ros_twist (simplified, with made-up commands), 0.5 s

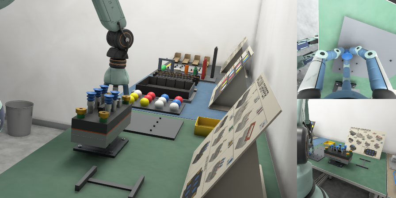R 384 257 37, 0 0 -100, 91 -41 0, 15, tips 0 -15 146, 14 8 146, -13 8 145. Base. Camera 529 -1017 401, -2 97 -24, 99 4 10

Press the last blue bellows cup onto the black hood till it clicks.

twist: {linear: {x: 0.009, y: -0.049, z: 0.099}, angular: {x: 0.00, y: 0.00, z: 0.18}}
gripper: {position: 0.000}
thumb: {thumb_x: 0.000, thumb_y: 0.000, thumb_z: 0.000}
index: {index_x: 0.000, index_y: 0.000, index_z: 0.000}
middle: {middle_x: 0.000, middle_y: 0.000, middle_z: 0.000}
cmd_vel: {linear: {x: 0.000, y: 0.000}, angular: {z: 0.000}}
